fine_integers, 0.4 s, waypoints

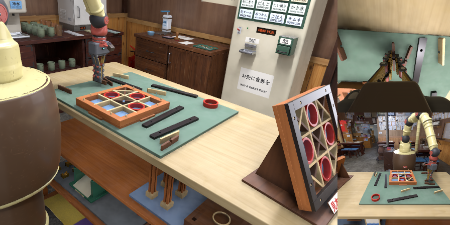R 565 207 48, 0 1 -100, 99 11 0, 7. Base. Camera -249 -889 507, 71 56 -42, 65 -76 8
56471,20702,4789,-20898,-23302,-97,722,0,0,0

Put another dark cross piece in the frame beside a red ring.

53325,16690,8789,-19147,-24780,15,0,-3,0,0
